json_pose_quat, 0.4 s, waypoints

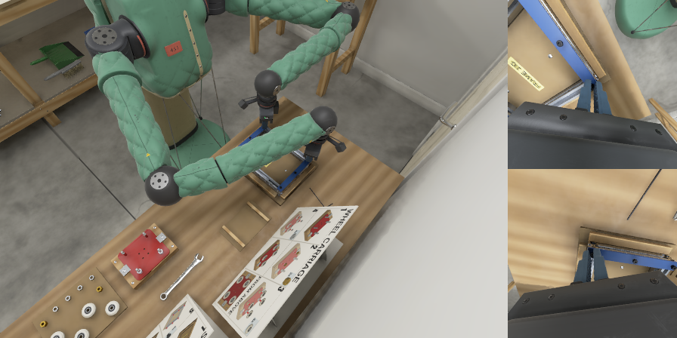R 797 14 70, 0 0 -100, 39 -92 0, 7. L 578 16 69, 0 0 -100, -68 73 0, 7. Base. Camera 1018 -549 974, -32 37 -87, 74 67 2
{"right": {"position": [0.797, 0.014, 0.070], "rotation": [0.000, 0.980, 0.201, -0.002], "gripper": 0.007}, "left": {"position": [0.578, 0.016, 0.069], "rotation": [0.001, -0.365, 0.931, -0.002], "gripper": 0.007}, "base": [0.000, 0.000, 0.000]}

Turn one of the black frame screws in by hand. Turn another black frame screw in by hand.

{"right": {"position": [0.798, 0.014, 0.070], "rotation": [0.000, 0.972, -0.236, 0.003], "gripper": 0.006}, "left": {"rotation": [-0.001, 0.063, 0.998, -0.003], "gripper": 0.004}}
